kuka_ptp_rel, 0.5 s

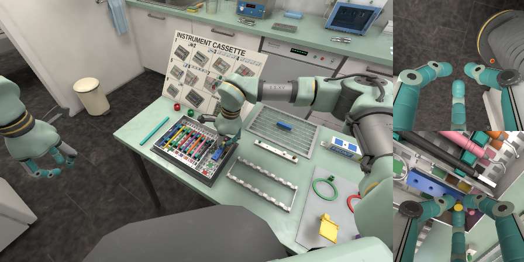R joints 82 41 -95 103 -128 97 -100, 487 -199 29, 0 1 -100, 70 -72 0, 13, tips 0 -15 146, 13 7 147, -12 7 146. L joints 101 60 -99 120 -119 105 -66, 419 291 144, 0 -1 -100, -4 -100 1, 20, tips 0 18 146, 16 -9 147, -15 -9 147. Torso joints 418. Base. Head -11 49. Camera 103 -15 567, 64 -13 -75, -20 -98 0

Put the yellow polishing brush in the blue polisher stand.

R: PTP_REL {A1 0.82, A2 0.08, A3 0.12, A4 0.37, A5 0.41, A6 0.69, A7 -0.13}
R: GRIP(15.2)
R: SET_middle({middle_x -0.9, middle_y 0.7, middle_z 0.0})
L: GRIP(20.3)
